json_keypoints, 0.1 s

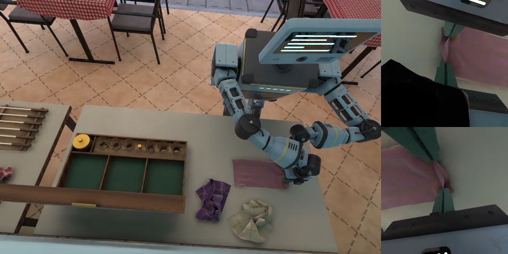R 545 124 29, 7 -5 -100, 0 100 -5, 2. L 461 121 30, 44 -4 -90, 0 -100 4, 3. Base. Camera 847 -415 1022, -50 3 -86, -5 100 6
{"right": {"points": [536.0, 129.6, 148.2, 544.6, 113.3, 29.1, 544.5, 135.1, 28.1]}, "left": {"points": [408.0, 125.6, 137.4, 460.9, 109.5, 30.2, 460.9, 132.9, 29.2]}, "base": [0.0, 0.0, 0.000]}

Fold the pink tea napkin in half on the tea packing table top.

{"right": {"points": [536.8, 120.0, 159.6, 545.3, 106.7, 40.2, 545.4, 126.7, 39.6]}, "left": {"points": [408.4, 114.9, 149.4, 460.8, 100.3, 41.7, 460.8, 125.4, 41.2]}, "base": [-0.1, -0.1, 0.000]}
